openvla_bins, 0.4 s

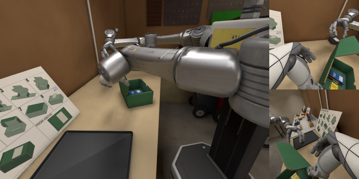R -124 -193 814, 59 79 -19, -68 36 -64, 38, tips 14 23 134, 25 78 135, 6 77 135, -11 79 132. L -72 -35 620, 40 29 87, 88 15 -46, 74, tips 11 -6 134, 25 -96 135, 6 -97 135, -12 -98 131. Camera 1263, -4 -90 -43

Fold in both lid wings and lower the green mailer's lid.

129 129 126 128 128 128 94 128 128 128 128 128 128 128 128 128 128 128 128 128 127 131 128 128 128 184 128 128 128 128 128 128 128 128 128 128 128 128
